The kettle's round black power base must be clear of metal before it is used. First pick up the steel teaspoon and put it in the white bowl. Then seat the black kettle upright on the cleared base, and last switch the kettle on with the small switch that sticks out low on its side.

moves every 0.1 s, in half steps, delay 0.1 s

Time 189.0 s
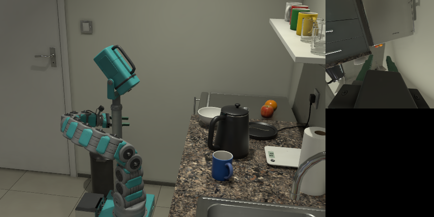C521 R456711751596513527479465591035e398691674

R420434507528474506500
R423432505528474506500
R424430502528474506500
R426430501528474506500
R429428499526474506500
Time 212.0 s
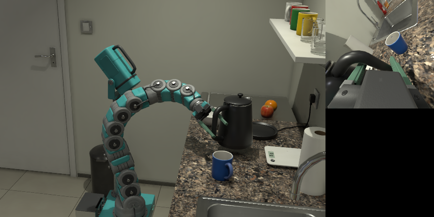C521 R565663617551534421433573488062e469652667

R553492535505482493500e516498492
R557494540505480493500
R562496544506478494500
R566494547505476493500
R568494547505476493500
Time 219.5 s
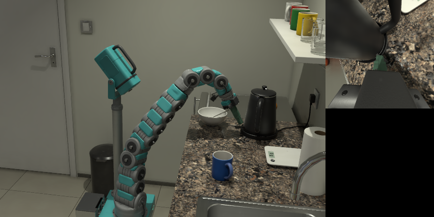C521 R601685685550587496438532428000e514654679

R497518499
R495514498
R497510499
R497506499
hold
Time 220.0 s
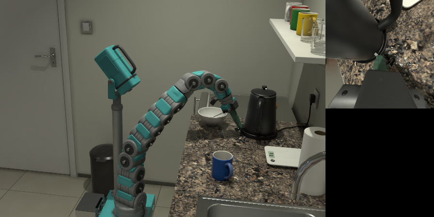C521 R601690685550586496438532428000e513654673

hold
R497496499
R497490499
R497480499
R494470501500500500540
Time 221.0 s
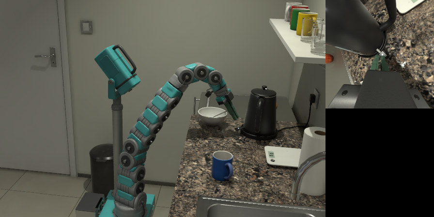C521 R593677686553585496440534428010e508651677

R435460505500500491540
R440464502501500493540
R452472503500500496540
R468482504501500497538
R479486500501500497500
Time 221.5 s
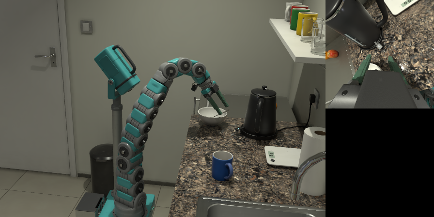C521 R578668687559581495442538428055e492646671

hold
R497498499
hold
hold
R498498496
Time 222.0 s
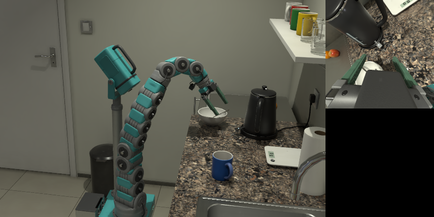C521 R576667687560580495443538428080e490645671

hold
hold
hold
hold
hold
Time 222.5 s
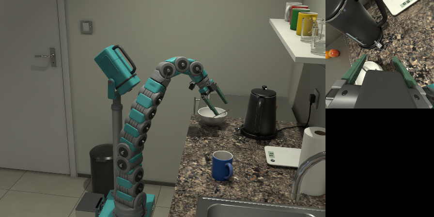C521 R576667687560580495443538428080e490645671

hold
hold
hold
hold
hold
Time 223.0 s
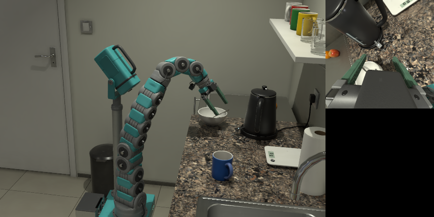C521 R576667687560580495443538428080e490645671

done
